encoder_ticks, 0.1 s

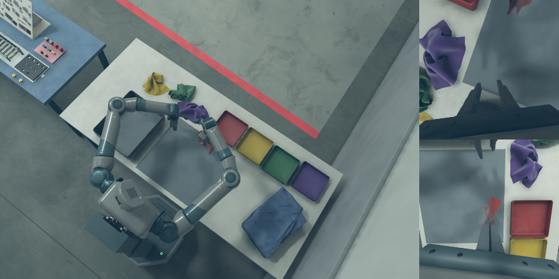R joints 100 18 -94 81 100 -90 -19, 673 -61 1014, 0 0 -100, 99 -15 0, 3. L joints 98 33 -110 90 97 -74 -5, 663 200 890, 0 0 -100, -86 -51 0, 46. Torso joints 681. Base. Camera 52 -410 2976, 30 16 -94, 59 -81 5
3190,2256,973,2966,3182,1020,1829,3,3163,2424,798,3073,3148,1201,1996,46,681,0,0,2048

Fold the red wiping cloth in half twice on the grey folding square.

3188,2253,978,2958,3180,1014,1768,4,3163,2424,798,3073,3148,1201,1996,46,681,0,0,2048
